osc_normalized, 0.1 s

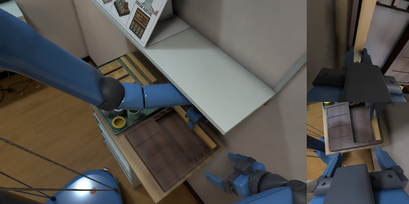R 596 -60 164, -23 60 -76, 93 35 0, 94. L 618 153 49, 0 -1 -100, -94 -35 0, 23. Base. Camera 314 -169 778, 19 53 -83, 96 -27 5

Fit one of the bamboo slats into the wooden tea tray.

[0.000, 0.000, 0.000, 0.000, 0.000, 0.000, -1.00, 0.002, 0.000, -0.001, 0.000, -0.001, 0.007, 0.19, 0.000, 0.000, 0.000]
